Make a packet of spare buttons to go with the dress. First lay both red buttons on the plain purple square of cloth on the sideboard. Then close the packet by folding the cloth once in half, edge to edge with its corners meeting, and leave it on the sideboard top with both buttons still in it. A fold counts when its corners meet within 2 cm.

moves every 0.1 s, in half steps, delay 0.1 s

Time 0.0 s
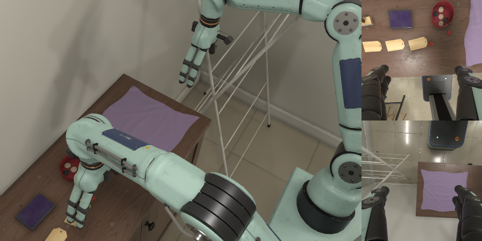C552 R539732481500600500449500414152t500408677i515590678m485590678e619648444 L467753368500600500551500586152t500592677i515409678m485409678e528651312

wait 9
L499502502500502500500
L496508507500514500500t500496500i500504500m500504500
L492516516500528500500t500493500i500508500m500508500
L489524522500536500500t500490500i500510500m500510500
L488526525500538500500t500490500i500510500m500510500
L489526523500538500500t500491500i500510500m500510500
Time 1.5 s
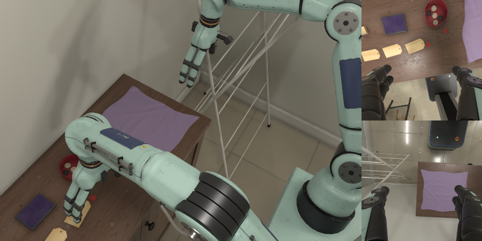C552 R539732481500600500449500414152t500408677i515590678m485590678e619648444 L465757371500600500567500574141t500583677i515419678m485419678e524654315

L489524523500538500500t500493500i500510500m500510500
L491526522500536500500t500494500i500510500m500510500
L490524524502536501500t500494500i500511500m500511500
L491526522502538501500t500493500i500511500m500511500
L490526520502538501500t500493500i500511500m500511500
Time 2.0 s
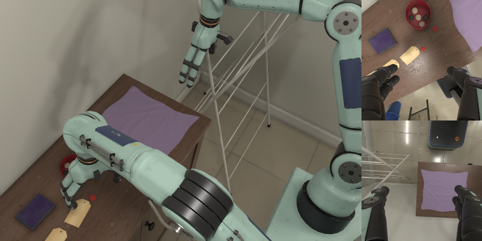C552 R539732481500600500449500414152t500408677i515590678m485590678e619648444 L462763377500600500588500548113t500571677i515435678m485435678e519661319

L490528520500538500500t500492500i500511500m500511500
L490528520500538500500t500492500i500511500m500511500
L490530520500538500500t500491499i500511497m500511497
L491530518502538501500t500491499i500512492m500512492
L494530517502538501500t500491500i500511488m500511488
